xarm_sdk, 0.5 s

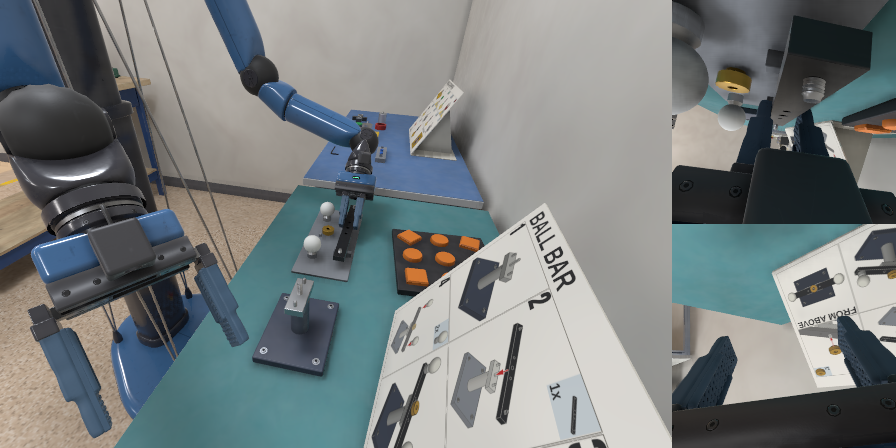R 558 -439 199, 68 -31 -66, 41 91 -1, 94. L 548 72 47, 12 -74 -66, 99 16 0, 24. Base. Camera 717 -539 435, -27 81 -53, 94 35 6
right.set_servo_cartesian([558.1, -439.5, 199.4, -178.8, 48.7, 156.9])
right.set_gripper_position(850)
left.set_servo_cartesian([547.8, 72.0, 46.5, 179.7, 48.8, 98.9])
left.set_gripper_position(214)
base.move(0.0, 0.0, 0.0)

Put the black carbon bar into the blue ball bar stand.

right.set_servo_cartesian([557.7, -439.5, 199.6, -178.8, 48.7, 156.9])
left.set_servo_cartesian([555.7, 18.7, 138.6, 179.6, 48.8, 98.8])
left.set_gripper_position(0)
